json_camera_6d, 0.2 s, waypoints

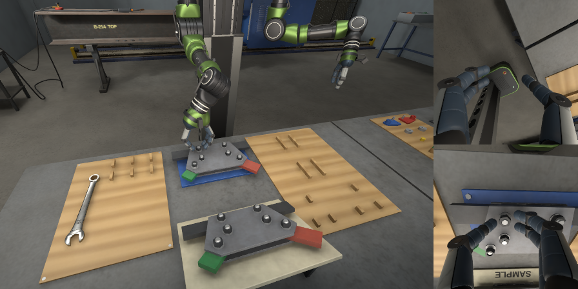R -66 4 749, 1 79 61, 92 -25 31, 28, tips 0 -24 145, 12 22 147, -12 22 146. L 577 -294 982, -4 77 64, -30 60 -74, 55, tips 0 37 146, 12 -35 146, -12 -36 146. Base. Camera 537, 4 -77 -63
{"right": {"position": [-0.066, 0.004, 0.749], "rotation": [-0.396, -0.552, 0.733, 0.918, -0.251, 0.307], "gripper": 0.028, "thumb": [0.000, -0.024, 0.145], "index": [0.012, 0.022, 0.147], "middle": [-0.012, 0.022, 0.146]}, "left": {"position": [0.577, -0.294, 0.982], "rotation": [0.952, 0.223, -0.209, -0.303, 0.599, -0.741], "gripper": 0.055, "thumb": [0.000, 0.037, 0.146], "index": [0.012, -0.035, 0.146], "middle": [-0.012, -0.036, 0.146]}, "base": [0.000, 0.000, 0.000]}

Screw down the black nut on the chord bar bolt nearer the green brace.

{"right": {"position": [-0.067, 0.004, 0.749], "rotation": [-0.787, -0.378, 0.488, 0.617, -0.476, 0.626], "gripper": 0.028, "thumb": [0.000, -0.024, 0.145], "index": [0.012, 0.022, 0.147], "middle": [-0.012, 0.022, 0.146]}, "left": {"position": [0.577, -0.295, 0.982], "rotation": [0.952, 0.222, -0.210, -0.303, 0.598, -0.742], "gripper": 0.055, "thumb": [0.000, 0.037, 0.146], "index": [0.012, -0.035, 0.146], "middle": [-0.012, -0.036, 0.146]}, "base": [0.000, 0.000, 0.000]}
